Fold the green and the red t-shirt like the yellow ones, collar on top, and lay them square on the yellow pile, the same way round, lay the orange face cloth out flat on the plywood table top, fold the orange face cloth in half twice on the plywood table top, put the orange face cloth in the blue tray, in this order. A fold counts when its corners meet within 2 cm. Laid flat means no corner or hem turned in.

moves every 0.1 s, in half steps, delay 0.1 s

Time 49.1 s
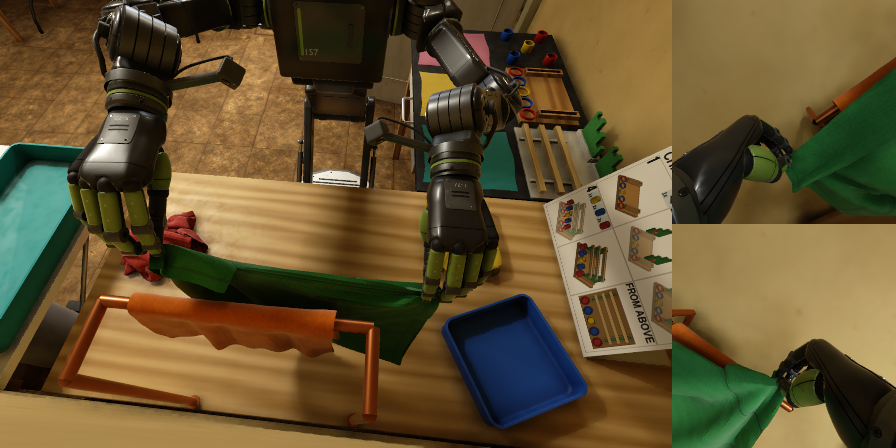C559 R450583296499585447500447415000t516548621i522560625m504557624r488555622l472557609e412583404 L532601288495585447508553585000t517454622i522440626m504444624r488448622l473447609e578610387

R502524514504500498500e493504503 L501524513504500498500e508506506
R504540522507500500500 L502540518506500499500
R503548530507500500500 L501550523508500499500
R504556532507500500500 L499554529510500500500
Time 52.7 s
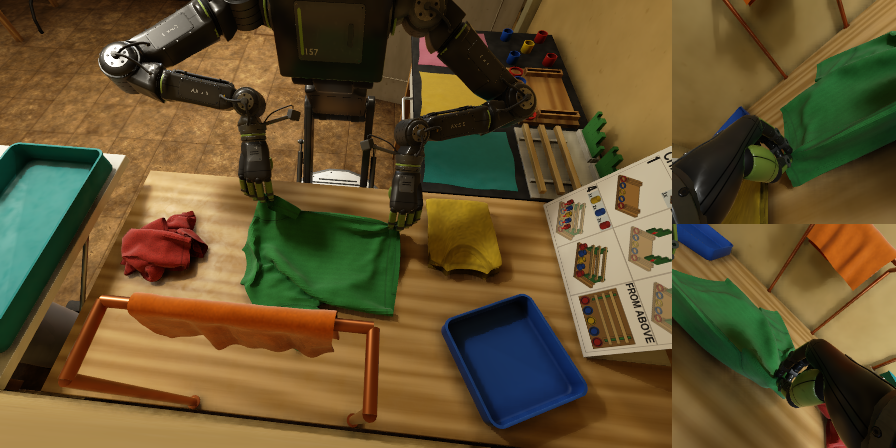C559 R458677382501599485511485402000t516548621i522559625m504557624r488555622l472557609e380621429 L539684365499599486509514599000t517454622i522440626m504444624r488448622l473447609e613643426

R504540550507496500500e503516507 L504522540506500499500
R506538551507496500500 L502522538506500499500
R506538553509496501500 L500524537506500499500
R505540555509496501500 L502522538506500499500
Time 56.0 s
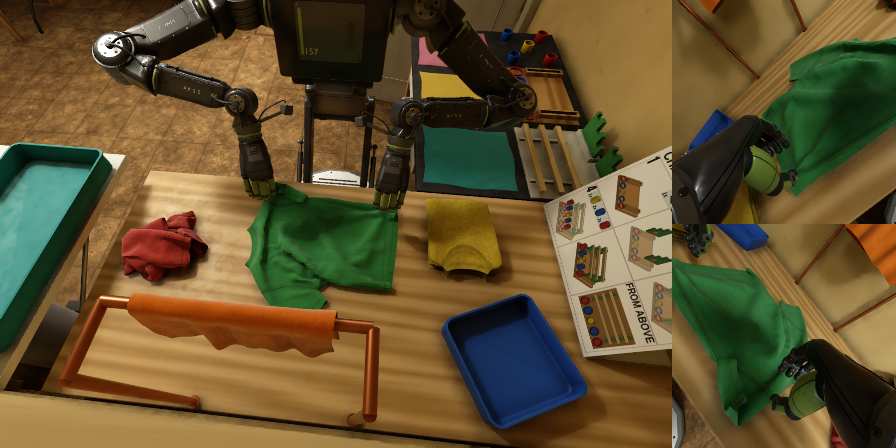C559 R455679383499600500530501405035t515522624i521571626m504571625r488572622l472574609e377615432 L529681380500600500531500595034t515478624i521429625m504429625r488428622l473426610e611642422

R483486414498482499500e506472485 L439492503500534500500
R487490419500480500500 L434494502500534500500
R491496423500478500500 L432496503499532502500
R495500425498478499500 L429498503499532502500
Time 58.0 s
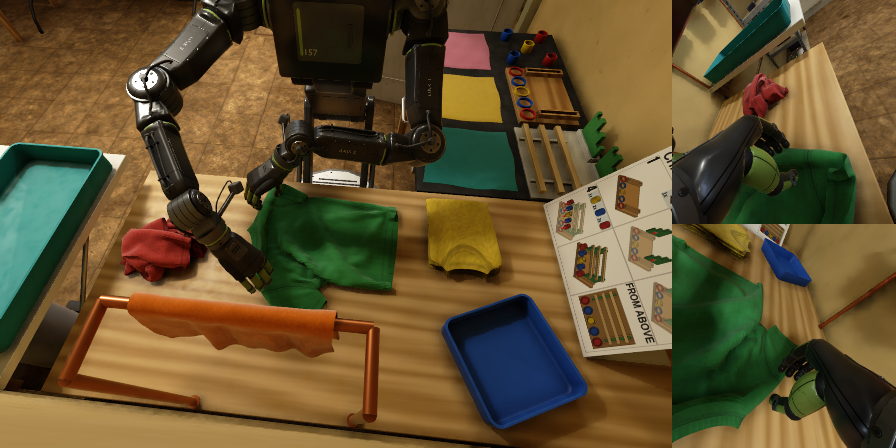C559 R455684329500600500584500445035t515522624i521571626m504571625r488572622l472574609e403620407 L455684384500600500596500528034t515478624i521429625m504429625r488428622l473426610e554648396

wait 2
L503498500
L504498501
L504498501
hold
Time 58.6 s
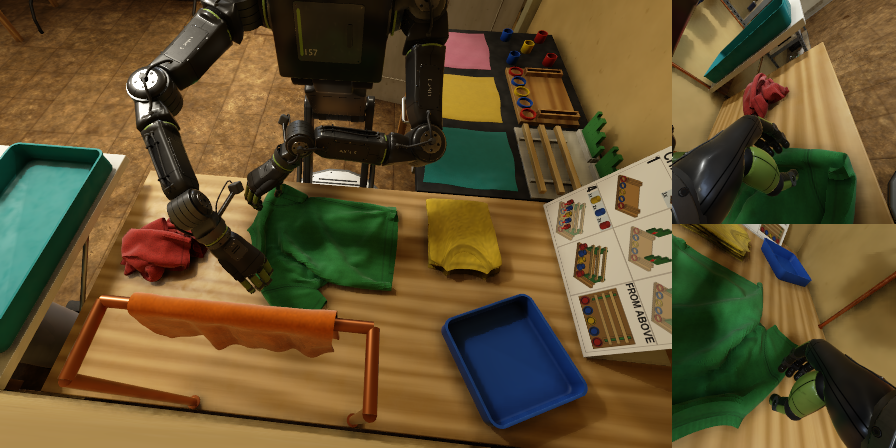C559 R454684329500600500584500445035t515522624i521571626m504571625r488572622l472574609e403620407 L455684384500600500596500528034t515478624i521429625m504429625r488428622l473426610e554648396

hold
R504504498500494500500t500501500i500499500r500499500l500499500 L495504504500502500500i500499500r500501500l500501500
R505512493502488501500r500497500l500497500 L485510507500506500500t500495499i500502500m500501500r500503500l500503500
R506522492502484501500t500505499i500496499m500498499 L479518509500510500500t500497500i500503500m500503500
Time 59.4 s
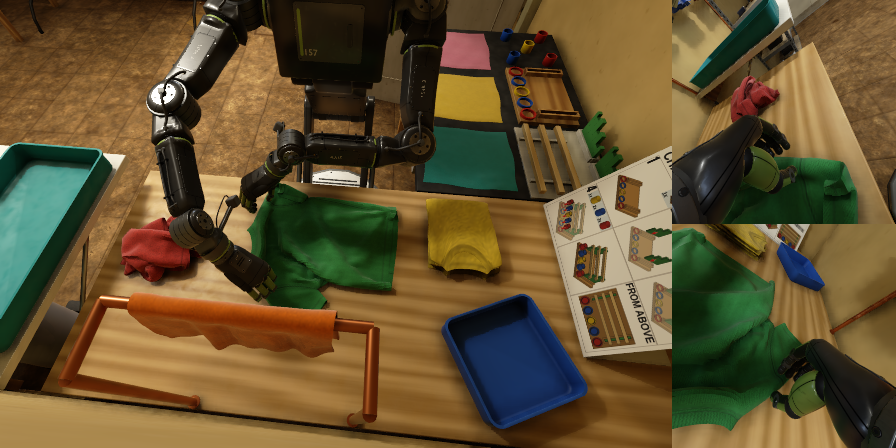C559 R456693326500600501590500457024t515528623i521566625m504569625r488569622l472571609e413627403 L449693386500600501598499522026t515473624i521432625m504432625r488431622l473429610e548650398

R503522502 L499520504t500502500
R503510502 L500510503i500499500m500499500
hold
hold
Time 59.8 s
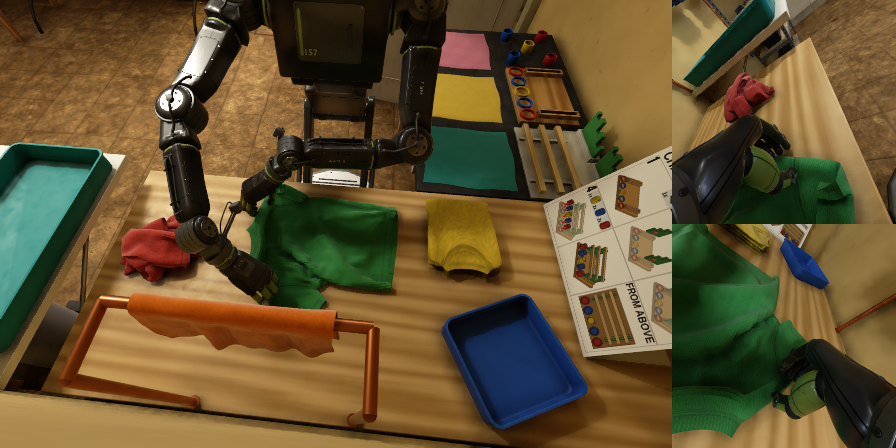C559 R456697326500600500590500457028t515525624i521569625m504568625r488569622l472571609e415629403 L449696386500600501598500522028t515475624i521431625m504431625r488431622l473429610e548652399

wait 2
R500498503
R500502503 L503502502
R502504501 L503504502
R503504502 L502506501
R503504502 L502504501
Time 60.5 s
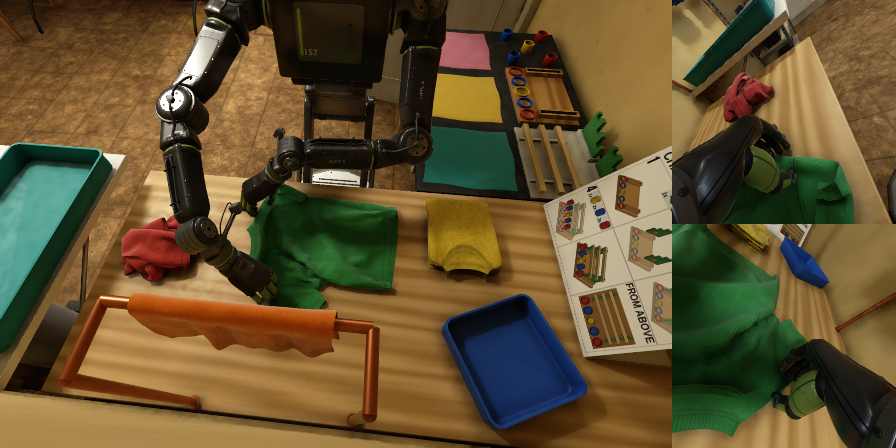C559 R456698325500600500590500457028t515525624i521569625m504568625r488569622l472571609e415630403 L449697387500600500598500522028t515475624i521431625m504431625r488431622l473429610e548652399

R502504504 L500504503
R502504504 L502504501
R500506503m500501501 L503506502
L503506502
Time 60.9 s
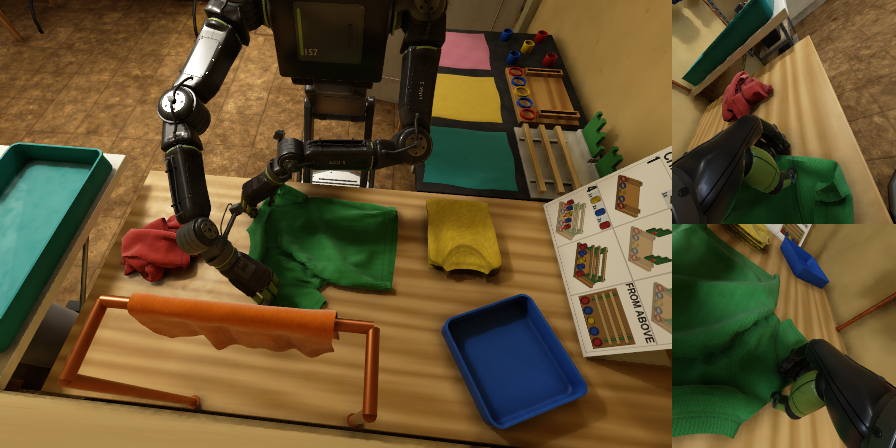C559 R456698325500600500590500457028t515525624i521568625m504568625r488569622l472571609e416630403 L448698386500600500598500522029t515475624i521431625m504431625r488431622l473429610e548653399

Rr500495500l501495500 Li500501500m500501500r500501500
Rt500506499i500497500m500499500r500494500l501494500 L502506501t501497500i500502500r500505500l500506500
Rt501514497i500494499m500497499 Lt501489498i500505499m500503499
R499506504t502519495i500491498m500496499 Lt502482496i500509498m500505499r500504500
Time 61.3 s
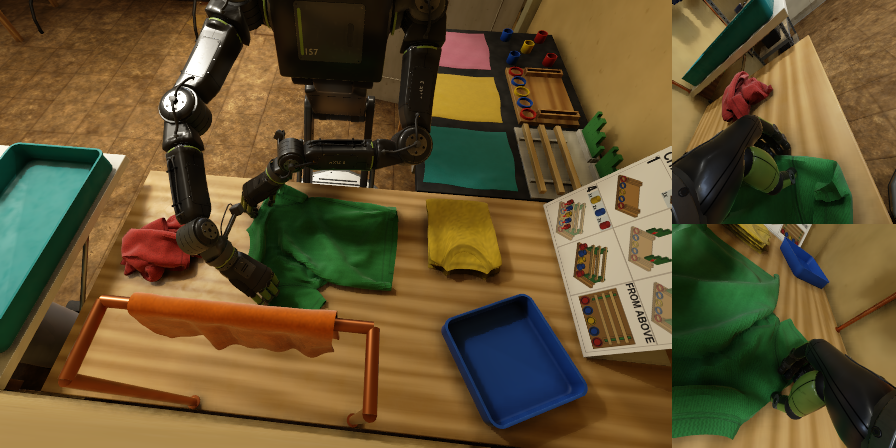C559 R456698325500600500590500457024t515527624i521567625m504567625r488564622l473567609e416630403 L449698387500600500598500522027t515474624i521432625m504432625r488434622l473432610e547653399

R499506504i500492498m500496499r500498500l500498500 Lt502483496r500502500
Rt501511496i500492498m500496499r500498500l500497500 Lt502484495i500508498m500505499r500503500l500502499
Rt500505499m500497500r500497500l500497500 Lt501491497m500505499r500503500l500503500
R498506506t499501501i500497500r500497500l500497500 L503504502t500497499r500503500l500503500
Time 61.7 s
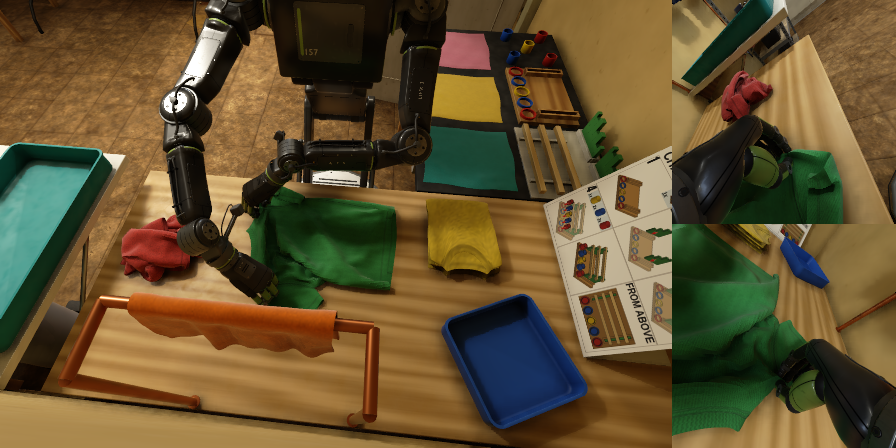C559 R456699325500600500590500457002t517544619i521559623m504562623r488562622l473564609e416630403 L448699386500600500598500522003t517457620i521441623m504437624r488438622l473436609e548653399

Rt499498502i499499500m500499501 Lt500502501i500502500m500502500r500503500l500503500
Rt499496502i500499501r500497500l500497500 L503504502t499504502i500500501l500503500
Rt499495502i500500501 L503506502t499506502i500499501m500500501r500502500
Rt499494502i500501501m500500501r500498500l500497500 Lt499506502i500498501
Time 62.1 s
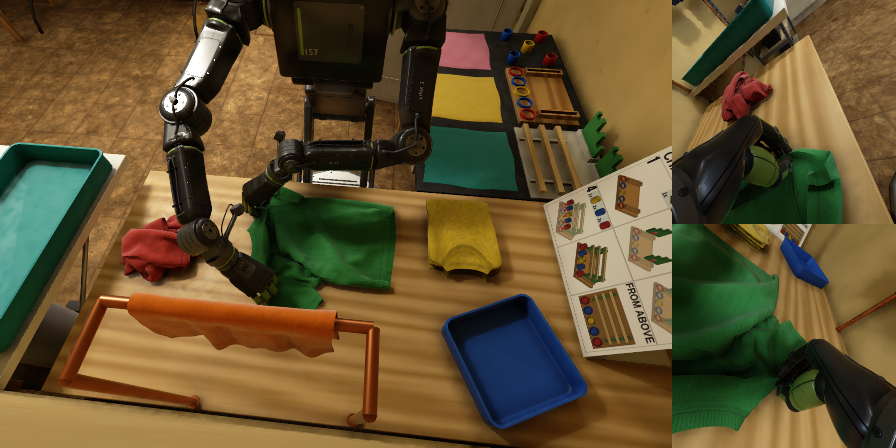C559 R456699325500600500590500457004t516541622i521558624m504560624r488558622l473560609e416630403 L448699386500600500598500522004t516459621i521442624m504439624r488441622l472440609e548653400

Rt500495502r500498500 Lt499506502r500502500l500501500
Rt500496501r500499500l500499500 Lr500501500
Rt500496501i500503501m500501501r500504500l500504500 Lt499507503i500497502m500499501r500497500l500497500
Rt500500501i500502501r500500499l500501500 Lt500504502i500498501r499500500l500500499
Rt500505499i500499500r500499500 Lt500498500i500501500m500501500r500501500l500501500
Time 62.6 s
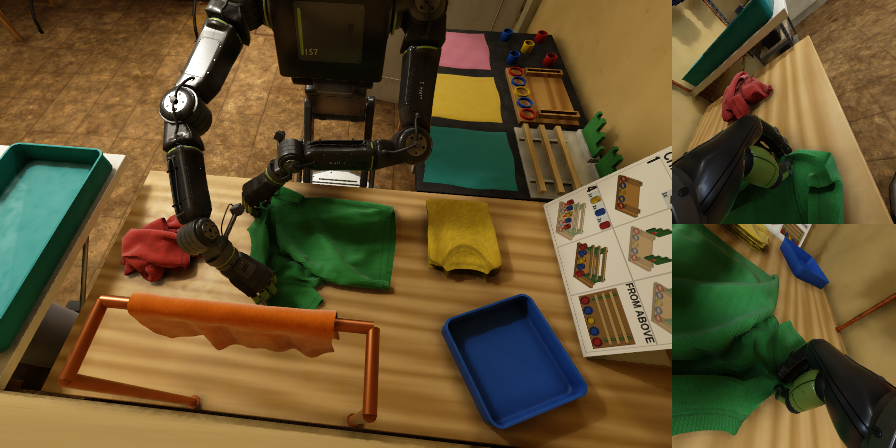C559 R456698325500600500590500457009t515535623i521558624m504560624r488558622l473560609e416630403 L448699387500600500598500522007t515462622i521441625m504439625r488441622l472439609e547653399

R499506504t501507498m500499500r500498500l500498500 L504506501t501491497i500505498m500504499r500503500l500503500
Ri500498500r500498500l500498500 Lt501494498i500504499m500503499
Rt501508498i500496499m500498500 Lt501490497i500506498m501504499
Rt501510497i500495498m500497499 Lr500501500l500501500
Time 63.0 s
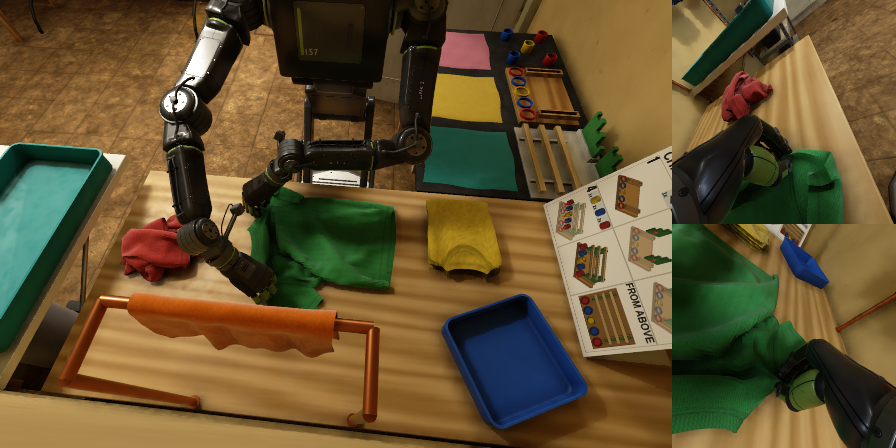C559 R457698325500600500590500457003t516540622i521557624m504559624r488556621l472558609e416630403 L448699386500600500598500522001t516458622i521443624m504441624r487444622l472442609e548653399

Rt502517493i500491497m500495499 L503506502t502483492i499510496m501505498
Rt502518492i499489496m500495498r500499500l500499500 Lt502482492i499511496m500506498r500501500l500501500
Rt502520490i499487495m500495498 Lt503480490i499513495r500501500
Rt502520490i499486495m500496498r500499500l500498500 Lt503480490m500505498r500501500l500501500
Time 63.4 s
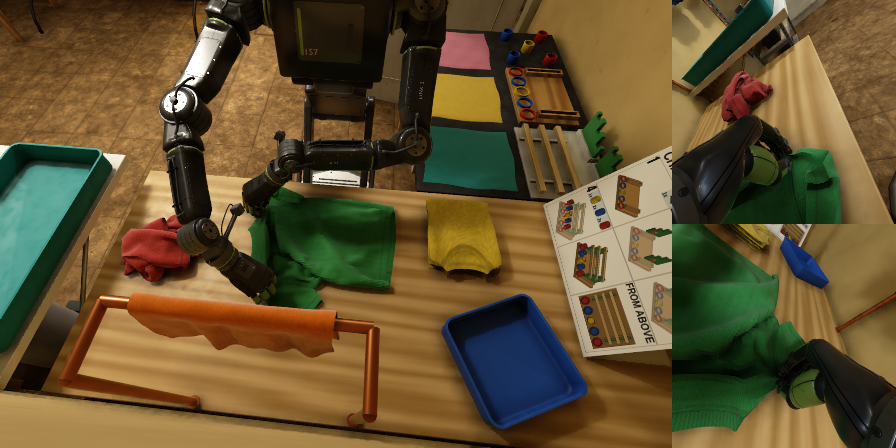C559 R456698325500600500590500457000t516545621i521557624m504556623r488555621l472557609e416630403 L448699387500600500598500522000t515456621i521443624m504443624r487444622l472443609e548653400

R498508503t503520490r500499500 Lt503479490i499514495m500506498r500502500l500501500
Rt503520490m500495499
R499508504t503521489i499485494r500499500l500499500 Ll500501500
Rr500499500 Lt503478489i499515494m500506497r500502500l500502500
Ri499484494m501496498r500498500l500499500
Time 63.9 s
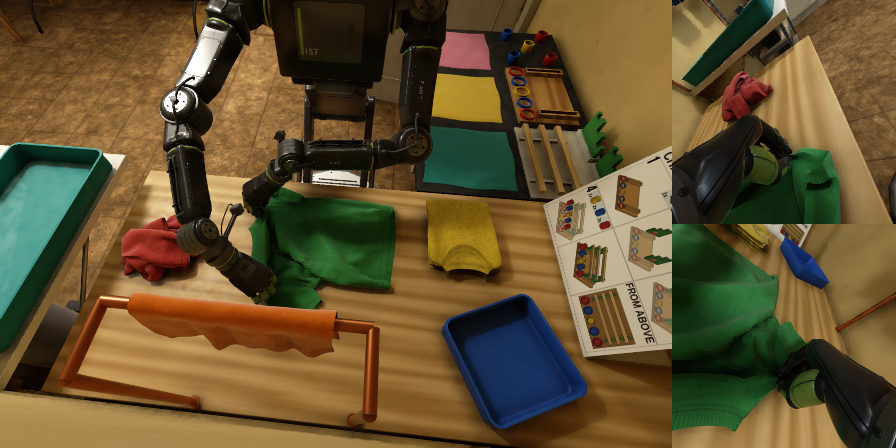C559 R456698325500600500590500457000t516545621i521557625m504554623r488553621l472555609e417630403 L448699387500600500598500522000t515456622i520443624m503444624r487447622l472445609e548653400

hold
Lt504478489
R498504503m500496498l500499500 L503504500
R498496506 L504494501500500497500
R497484508 L506480499
R499466509t503522489 L507462497
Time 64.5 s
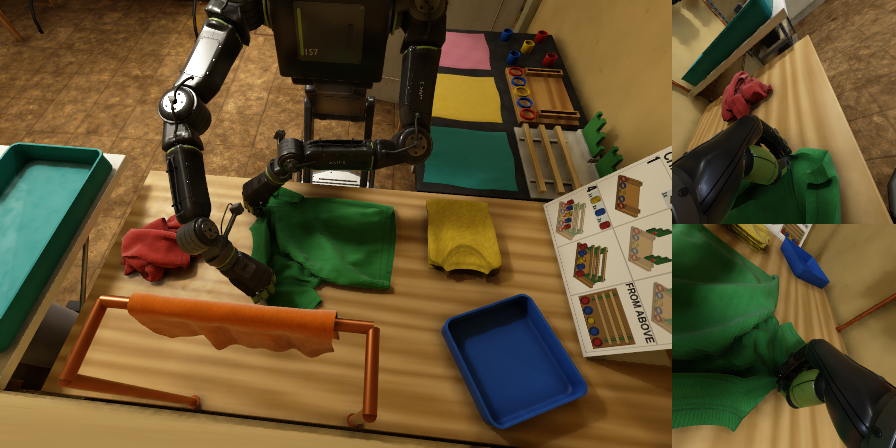C559 R456697326500600501590500457000t516546621i521557625m504554623r488552621l472554609e415630403 L449697386501600500598499522000t515455621i520443625m503444624r487448622l472445609e548652399

R504450508 L511450498m501506498
R507446505i499484493m501495498 L518446498497498500500
R507450500500502497500i499483493r500499500 L522448496499496502500
R511452498498504496500l500499500 L526452494500496503500t504478489i500516494
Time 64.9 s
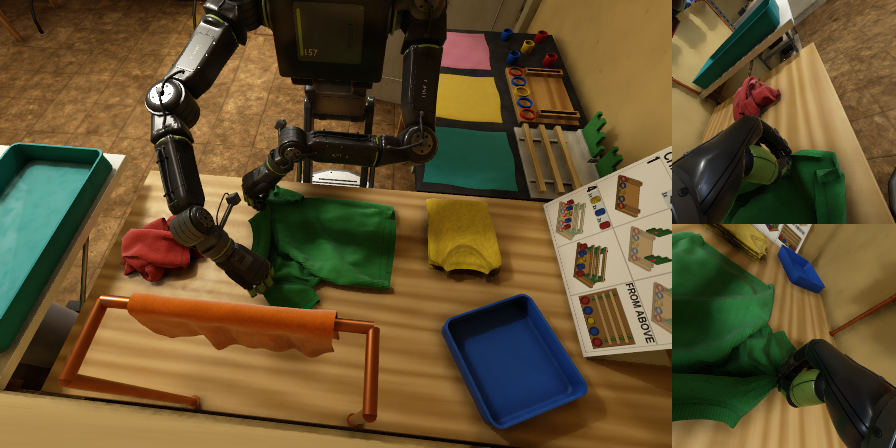C559 R457687326501600500590499457000t516546621i520558625m504554624r488552621l472554609e410625404 L452687385500600499597500523000t515455621i520443625m504445624r487448622l472446609e551648396

R514458498497504493500 L529456494499496504500
R517458497496504492500 L535460493499494504500m501506497
R520460497496504492500e497484498 L539462494499492504500m501507497r500501500l501501500
R523462495496504492500 L542464493498492506500i500517494
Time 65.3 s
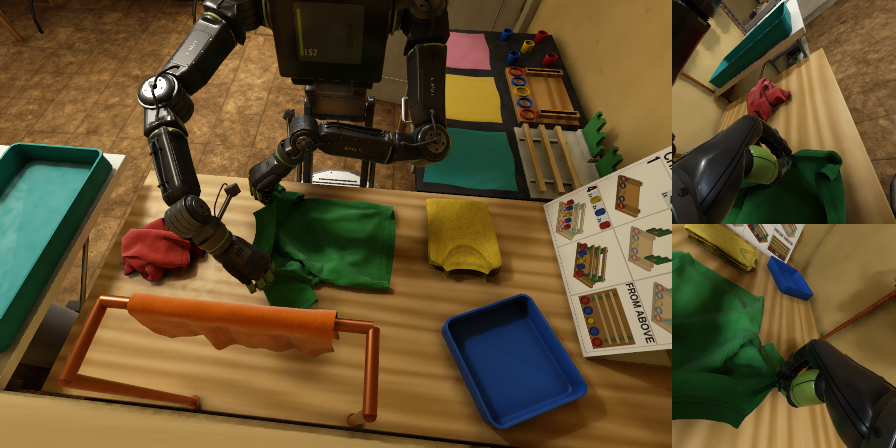C559 R460678325506600497589494454000t516546621i520558625m504554624r488551621l472553609e408621404 L459678383497600499596503527000t515455622i520443625m504445625r487448622l472446609e558646395

R525466493496504492500 L542470493498494506500
R522476494496504492500 L535478496498494506500t504477489
R515482496497504493500 L523484499i500517493l500501500
R507490500498502496500 L510490500499498502500t504476488m500507497r500501500
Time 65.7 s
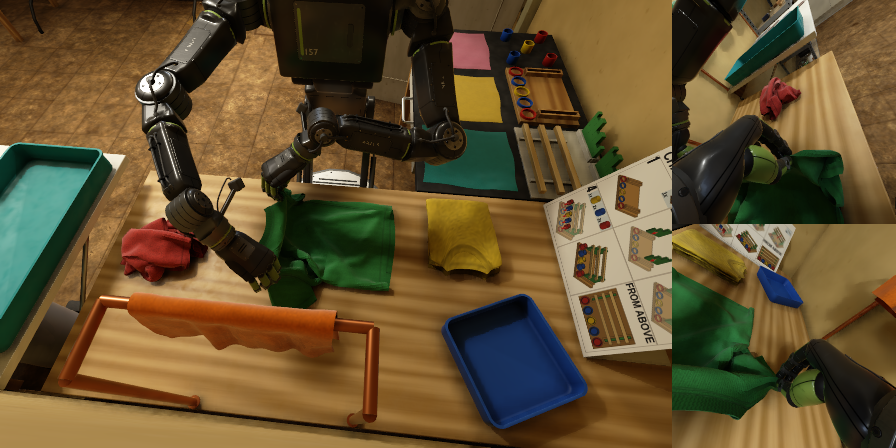C559 R464673323511599494587488451000t516546621i520558625m504554624r488551621l472553609e408620404 L466673382493600497595508531000t515456622i519443625m504445625r487449622l473447609e566646396

Lt504476488
Ll500501500
hold
Li501518493
L503498502m501508497
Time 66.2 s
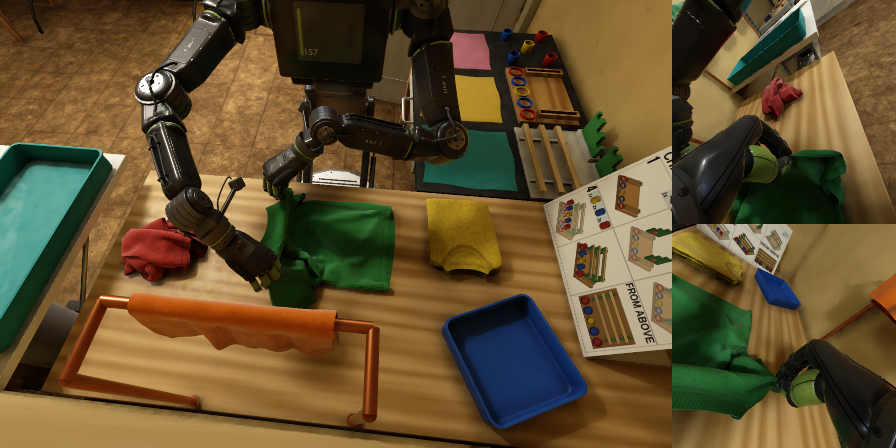C559 R464673323512599494586487451000t516546621i520558625m504554624r488551621l472553609e408620404 L466673382492600497594508532000t514456622i519443626m504445625r487449622l473448609e566646396

Lm501508496r500501500
Lt503476487
Lt502475487m500507496l500501500
hold
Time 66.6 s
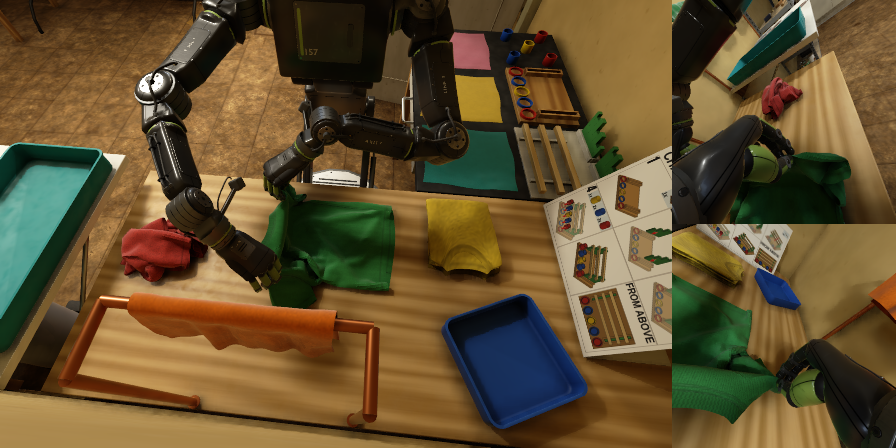C559 R464673323512599494586487451000t516546621i520558625m504554624r488551621l472553609e408620404 L466673382492600497594508532000t517455622i524444626m505447625r487450622l473448609e566645396

hold
hold
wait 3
R510488503498500499500 L512488501500498500500
R522474501498500496500 L523476499499496502500
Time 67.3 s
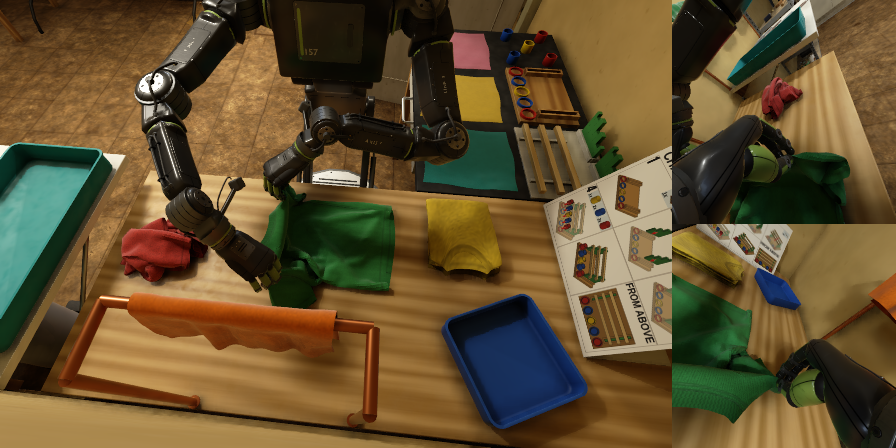C559 R465672323512599493586486451000t516546621i520558625m504554624r488551621l472553609e408620404 L467672382493600497594508532000t517455622i524444626m504447624r487450622l472449609e567645396

R533460499496502495500 L535464496498496506500
R540454499495502494500 L543454494498494506500
R544450497496502492500 L546452494498494506500
R543450494496502492500 L546452494498494506500
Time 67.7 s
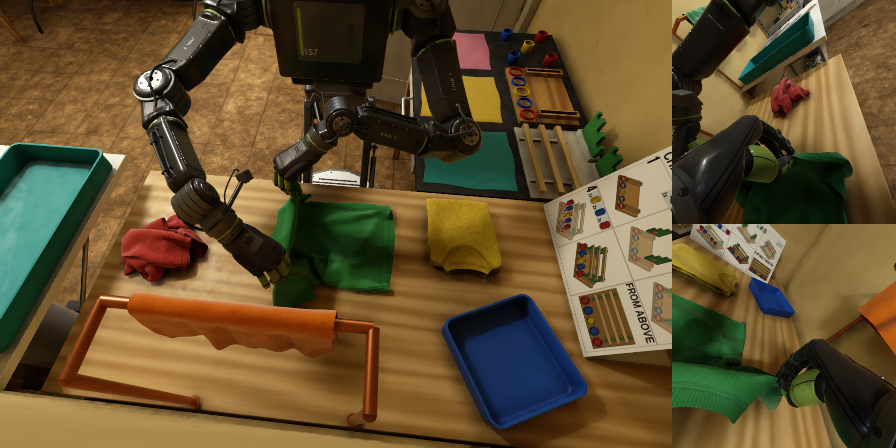C559 R473663322517598490585481451000t516546621i520558625m504554624r488551621l472553609e409618403 L475663380488599495592513536000t517455622i524444626m504447624r487450622l472449609e575642396

R542452493496502492500e518480488 L548452495499494504500
R540452492494502491500 L550452496499494504500
R541450495494502491500 L547452497498494506500
R541450495496502492500 L545452495497494505500
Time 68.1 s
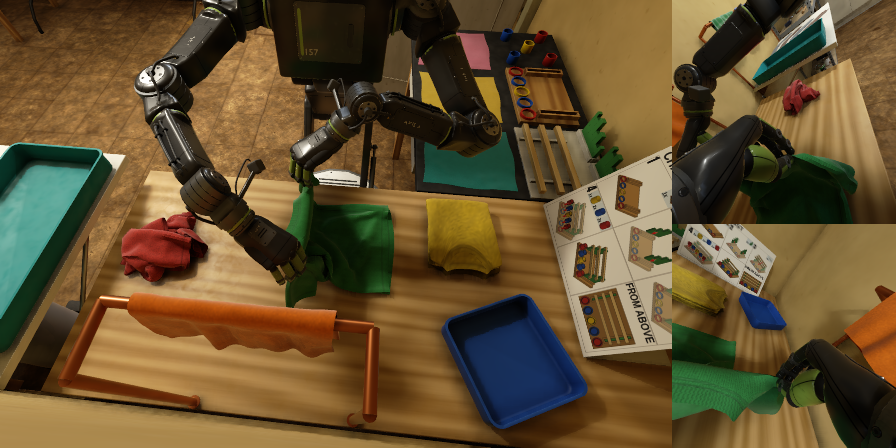C559 R482653319523596487583474450000t516547621i520558625m504554624r488551621l472553609e412614401 L486653378484599493590517540000t517455622i524444626m504447624r487450622l472449609e585638398

R541450495496504492500 L545452495498494503500e541470507
R541452495493504493500 L545452495499494504500
R540450496493502493500 L543452494498494506500
R541450497494502491500 L543452494497496505500
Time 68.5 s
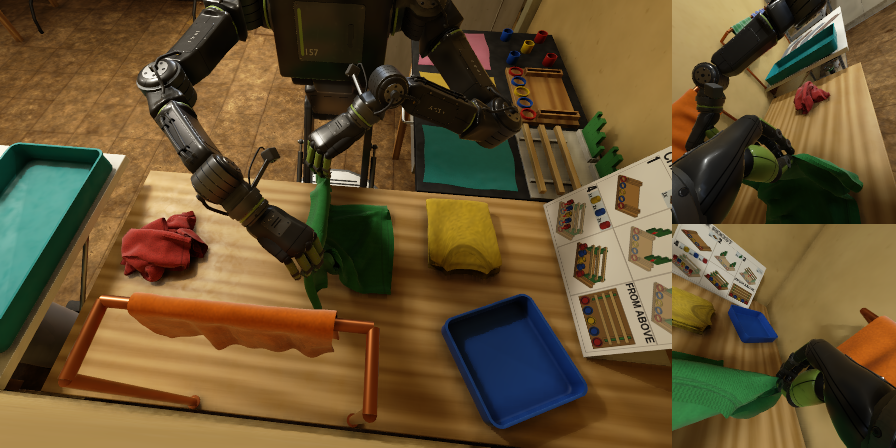C559 R491643318528594482580467450000t515547621i520558625m504554624r488551621l472553609e416610399 L495643377481598491587521544000t517455622i524444626m504447624r487450622l472449609e594632400

R541448495494502491500 L546450494498496503500
R541450495494502491500e526478491 L546450494498494503500e519484511
R541450497494502491500 L545452495498494503500e532476518
R538450498494502491500 L545452495499496504500e536468521
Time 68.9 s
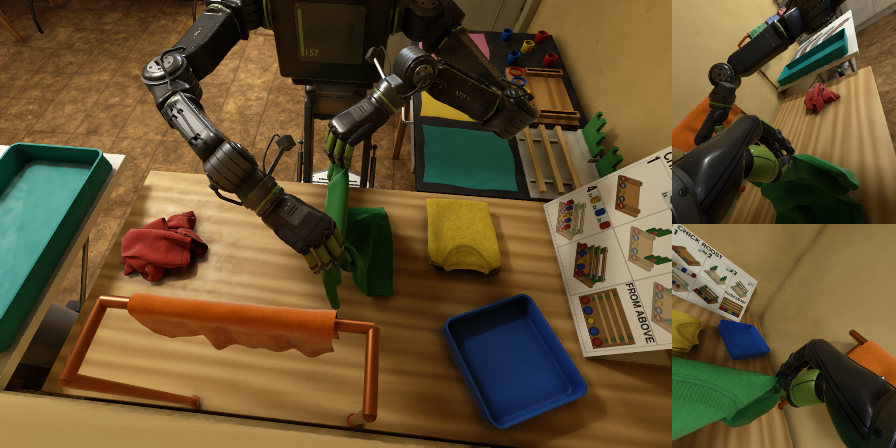C559 R501632316534592478577460450000t515547621i520558625m504554624r488551621l472553609e421605397 L506633375479597488585524547000t517455622i524444626m504447624r487450622l472449609e602627404

R540448496494502491500 L545450493499496504500e538470522
R541452495494504491500 L545452493498496503500
R542450493494504491500 L545450493498494503500
R541448495493502493500 L542450493498494503500
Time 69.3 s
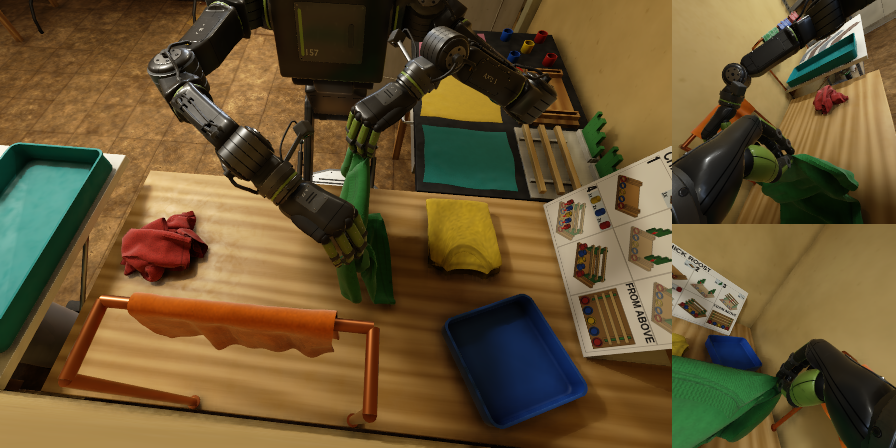C559 R510621314539588474573453450000t515547621i520558625m504554624r488551621l472553609e427602396 L516622372476596486582528550000t517455622i524444626m504447624r487450622l472449609e610621409

R539452494493502493500 L541452495498496503500
R539452494494502491500 L541450495498496503500
R538452495494502491500 L542450496498496503500
R540452496494504491500 L542450496498496503500
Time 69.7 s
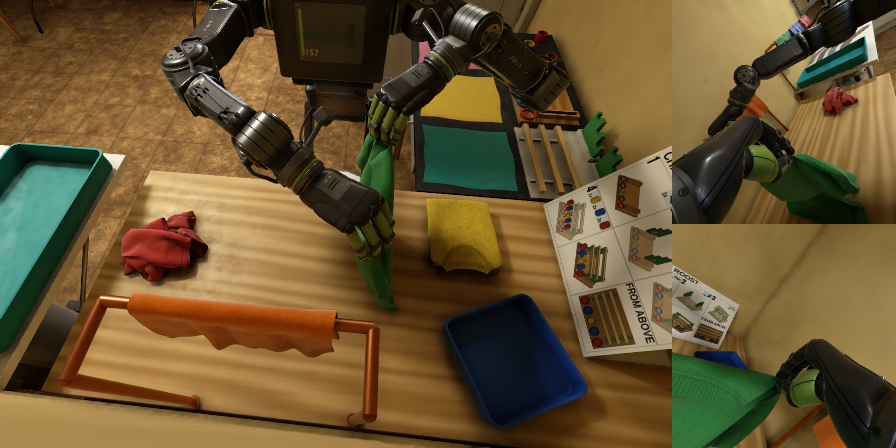C559 R520611312544585470569447452000t515547621i520558625m504554624r488551621l472553609e435598395 L525611371474595484580531552000t517455622i524444626m504447624r487450622l472449609e614617413

R541450497493504490500 L544448497498496503500
R540450499491502491500 L546450498498496503500
R540452499493502493500e547476499 L544450497498496503500
R541452497494504491500i500482493e545470505 L541450495498496503500
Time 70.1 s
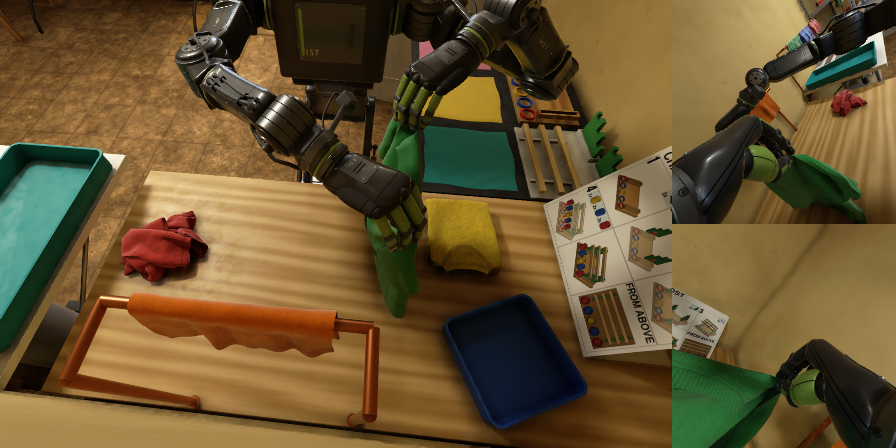C559 R529601310548580465565440453000t515547621i520558625m504554624r488551621l472553609e443594394 L535601369472594481577534553000t517455622i524444626m504447624r487450622l472449609e618613417

R541450497493504490500e552474503 L542450493498496503500
R538450498494502491500t503521489e556480508 L542454493496496502500
R531458498495502494500e552482510 L535462496497496500500
R521468498495502494500m500495498 L523470499
